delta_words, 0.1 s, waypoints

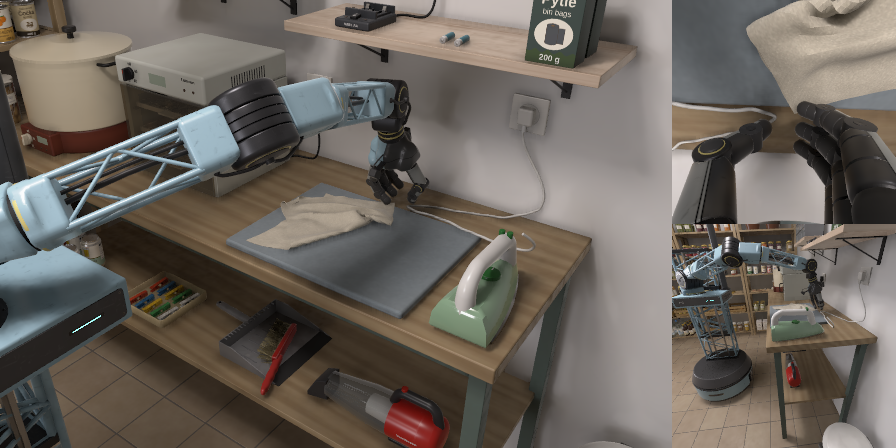R 161 719 1398, 20 94 26, -80 0 60, 30, tips 0 -28 176, 30 25 178, 0 25 178, -30 25 178. Camera 1631, 0 50 87, 100 0 0

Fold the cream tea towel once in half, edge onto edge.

R down 1 away 3 tipright 1 close 1t500500500i500502500m500500500r500500499
